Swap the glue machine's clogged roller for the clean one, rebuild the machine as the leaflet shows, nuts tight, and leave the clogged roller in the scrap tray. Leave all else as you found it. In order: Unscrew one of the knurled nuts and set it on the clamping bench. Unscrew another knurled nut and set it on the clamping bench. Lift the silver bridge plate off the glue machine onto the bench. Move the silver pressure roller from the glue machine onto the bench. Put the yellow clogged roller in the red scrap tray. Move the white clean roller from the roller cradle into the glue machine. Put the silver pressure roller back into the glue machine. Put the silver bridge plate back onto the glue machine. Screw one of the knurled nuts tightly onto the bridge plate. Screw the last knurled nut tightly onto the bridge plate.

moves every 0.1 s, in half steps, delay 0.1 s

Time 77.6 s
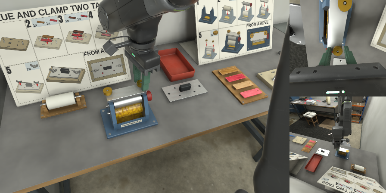C546 R497607360500600500465500594035e526489294

R503500500500604500500
R503500500500586500500
R504502498500562500500
R504502498500534500500
R503500500
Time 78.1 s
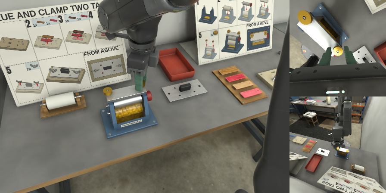C546 R497607359500600500532500595035e526489294

hold
R503500500500500500465
hold
hold
hold
hold
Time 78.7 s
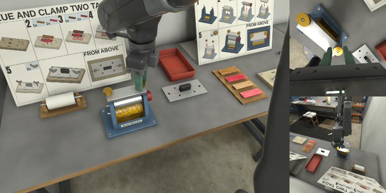C546 R497607359500600500533500595025e526489294

hold
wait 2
R503498500499488502500
R503496500499474502500
R503496500502456501500
R503496500502440501500
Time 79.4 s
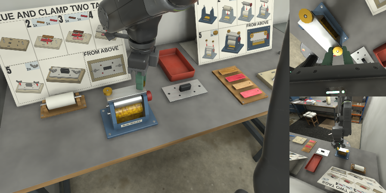C546 R497607360500600500514500599024e526489293

R503496500500420500500
R503496500500402500500
R503496500500394500500
R503496500500392500500
R503496500500394500500
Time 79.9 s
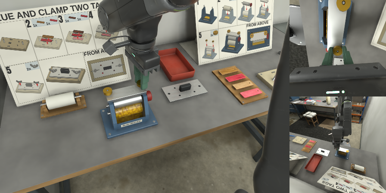C546 R497607360500600500432500574024e526489293

R504496498500394500500
R504496498500392500500
R504496498500392500500
R504496498500394500500
R504496498500394500500
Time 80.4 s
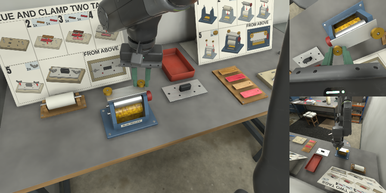C546 R497607360500600500401500483024e526489293

R504496498499394502500
R504496498499394502500
R504496498502392501500
R504496498502392501500
R504498498500394500500
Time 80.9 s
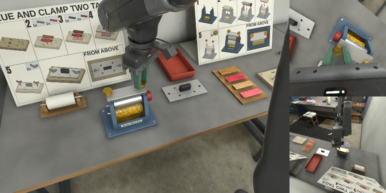C546 R497607360500600500461500408024e527489293

R504498498500394500500
R504498498500392500500
R504498498500392500500
R503498500500394500500
R503498500500394500500
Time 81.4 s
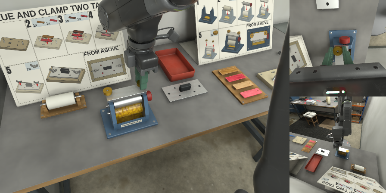C546 R497607360500600500556500417024e527489293

R503498500502394501500
R503498500502392501500
R503498500502392501500
R503498500502396501500
R503498500502412501500
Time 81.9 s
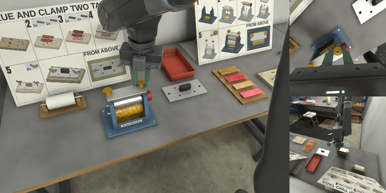C546 R497607359500600500600500502024e526489294

R503498500502430501500
R503498500502460501500
hold
hold
R503498500500500500514
R503498500499500502511
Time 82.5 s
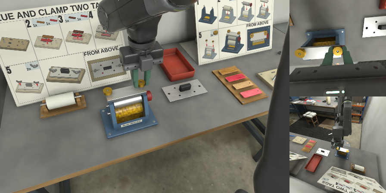C546 R497607359500600500594500535024e526489293

hold
hold
R503500500502502501500
R503502500500514500500
R504504498500528500500
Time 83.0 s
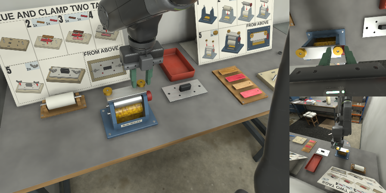C546 R497606359499600500595501530035e527489293

R503504500500544500500
R503502500500560500500
R503500500500582500500
R503500500500598500500
R503500500500604500500
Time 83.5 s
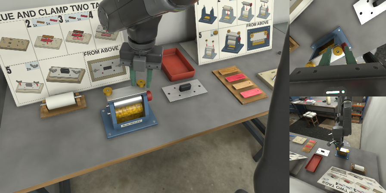C546 R497607359500600500594501467035e526489293

R503500500500606500500
R503500500499606502500
R503500500499606502500
R503500500498606499500
R503500500498606499500
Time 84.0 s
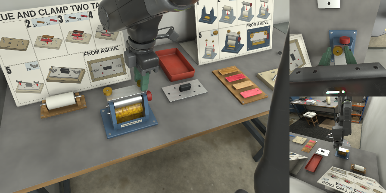C546 R496607360500600500524500403035e526489293

R503502500500606500500
R504502501500608500500
R504500498500608500500
R503500500500606500500
R503500500500606500500
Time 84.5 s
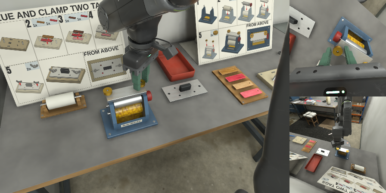C546 R497607360500600500431500427035e526489293

R503500500499606502500
R503500500499606502500
R503500500500606500500
R504502498500606500500
R504502498500606500500
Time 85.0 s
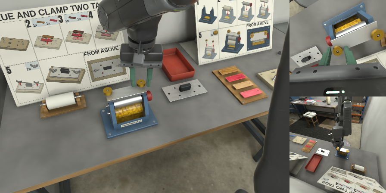C546 R497607360500600500402500518035e526489293

R503500500500606500500
R502500501499606502500
R503500500499606502500
R506500500500606500500
R504500498500606500500
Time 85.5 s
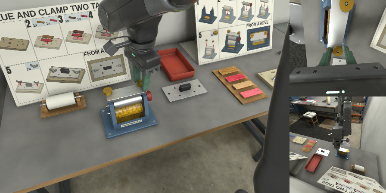C546 R497607360500600500462500592035e527489293

R503500500500606500500
R503500500500608500500
R503500500500604500500
R503500500500588500500
R503500500500570500500
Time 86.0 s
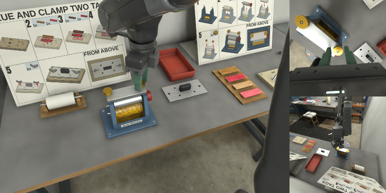C546 R497607359500600500552500585035e527489293

R503502500500540500500
hold
R503500500
R503500500500500500465
hold
hold
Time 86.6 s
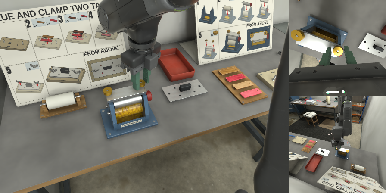C546 R497607359500600500567500574035e526489293

hold
hold
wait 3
R503498500499488502500
R503496500499474502500
R503494500499456502500
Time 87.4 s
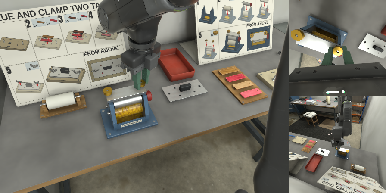C546 R497607359500600500562500578026e526489293

R503494500499440502500
R503494500499420502500
R503494500500402503500
R501494498500394503500
R501494498500394500500
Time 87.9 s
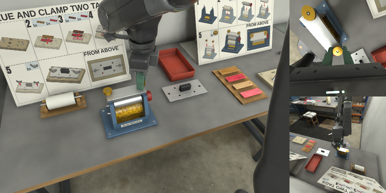C546 R497607360499600500496500600026e527489293

R501494498500394500500
R501494498500392500500
R501494498500392500500
R503494497500394500500
R503494497500394500500
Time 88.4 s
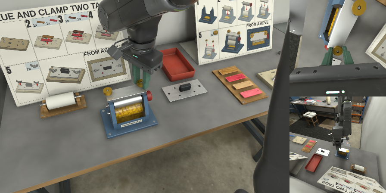C546 R497607360500600500414500551026e526489293

R503494497500392500500
R503494497499392502500
R503496497499394502500
R504496498500394500500
R504496498500392500500
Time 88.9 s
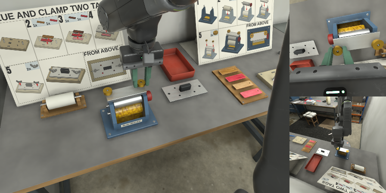C546 R497607360500600500411500455026e526489293

R504496498500392500500
R504496498500394500500
R504496498500394500500
R504496498500394500500
R504496498500392500500
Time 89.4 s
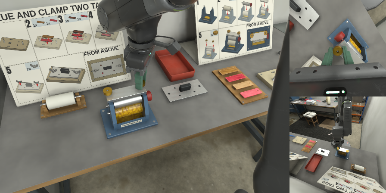C546 R496607360500600500490500401026e526489293

R504496498499392502500
R504496498499394502500
R504496498502394501500
R504496498502392501500
R504496498500392500500
